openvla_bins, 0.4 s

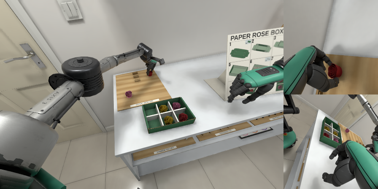R 370 23 389, -4 73 68, -100 -8 3, 25, tips 14 19 125, 15 75 125, 7 43 74, -10 40 66, -22 40 59. L 59 -160 726, -14 61 78, -56 60 -57, 21, tips 15 -21 124, 15 -70 125, 6 -43 73, -10 -40 65, -21 -39 59. Base. Head 23 29. Camera 1192, -10 -73 -68

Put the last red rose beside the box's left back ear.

128 128 128 128 128 128 67 128 128 128 128 128 128 128 128 128 128 128 128 128 128 128 126 113 114 128 128 128 15 128 126 128 128 130 127 128 128 126 128 128 126 129 128 126 128 128 128 128 128
